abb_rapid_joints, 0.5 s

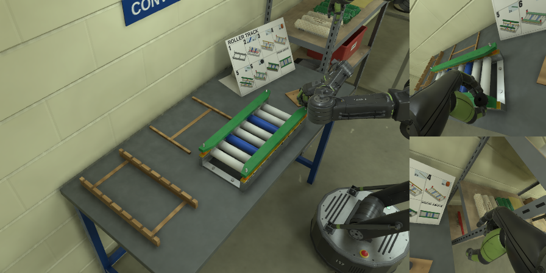R joints 110 42 -90 91 -112 101 -98, 563 -265 353, 0 0 -100, 77 -64 0, 34, tips 15 13 124, 15 81 126, 6 44 74, -10 40 66, -21 39 60. L joints 80 39 -89 125 46 -105 111, 436 154 147, 0 1 -100, -87 -50 0, 25, tips 15 -26 124, 24 -67 125, 6 -66 125, -10 -42 56, -22 -42 51. Torso joints 472. Base. Camera 4 1422 1156, 45 -56 -70, -78 -63 0
T_ROB_R: MoveAbsJ [110.2,41.9,-89.7,90.5,-112.4,100.9,-97.8], vmax, fine, tool0;
T_ROB_R: g_MoveTo 34.3;
T_ROB_R: Set_thumb [15.4,12.9,124.4];
T_ROB_R: Set_index [15.4,80.6,125.8];
T_ROB_R: Set_middle [6.4,43.8,74.2];
T_ROB_R: Set_ring [-9.6,40.2,65.9];
T_ROB_R: Set_little [-21.1,38.9,59.6];
T_ROB_L: MoveAbsJ [80.0,39.5,-89.0,125.5,46.2,-105.4,110.7], vmax, fine, tool0;
T_ROB_L: g_MoveTo 24.9;
T_ROB_L: Set_thumb [15.2,-26.4,124.2];
T_ROB_L: Set_index [24.0,-66.8,125.2];
T_ROB_L: Set_middle [6.2,-65.7,125.1];
T_ROB_L: Set_ring [-10.0,-42.2,56.1];
T_ROB_L: Set_little [-22.0,-42.1,51.0];
Set_torso [472.4];
Set_base [0.0,0.0,0.0];

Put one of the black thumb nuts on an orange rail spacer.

T_ROB_R: g_MoveTo 34.2;
T_ROB_R: Set_thumb [15.4,13.1,124.4];
T_ROB_R: Set_index [15.4,80.4,125.8];
T_ROB_R: Set_middle [6.4,44.0,73.6];
T_ROB_R: Set_ring [-9.7,39.9,65.1];
T_ROB_R: Set_little [-20.7,39.3,59.7];
T_ROB_L: MoveAbsJ [78.8,39.4,-90.0,125.2,44.2,-104.9,111.2], vmax, fine, tool0;
T_ROB_L: g_MoveTo 9.9;
T_ROB_L: Set_thumb [16.3,-42.9,119.3];
T_ROB_L: Set_index [22.7,-58.9,123.1];
T_ROB_L: Set_middle [5.9,-58.1,122.3];
T_ROB_L: Set_ring [-10.2,-42.4,56.0];
T_ROB_L: Set_little [-21.6,-42.1,50.9];
